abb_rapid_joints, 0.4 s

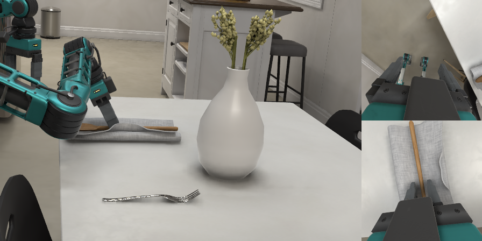R joints 48 56 -42 111 45 -104 78, 486 -361 777, 34 -32 -88, -68 -73 0, 29. L joints 92 7 -83 77 91 -98 70, 472 -25 830, 0 0 -100, 0 -100 0, 94. Torso joints 16. Camera -680 -1353 1232, 80 53 -27, 57 -81 8
T_ROB_R: MoveAbsJ [48.4,56.3,-41.7,111.0,44.6,-103.7,77.5], vmax, fine, tool0;
T_ROB_R: g_MoveTo 29.5;
T_ROB_L: MoveAbsJ [92.3,6.8,-83.0,76.7,90.6,-97.7,70.2], vmax, fine, tool0;
T_ROB_L: g_MoveTo 94.0;
Set_torso [15.9];

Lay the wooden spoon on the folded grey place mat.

T_ROB_R: MoveAbsJ [56.9,56.8,-43.3,111.1,49.8,-108.7,77.2], vmax, fine, tool0;
T_ROB_R: g_MoveTo 38.5;
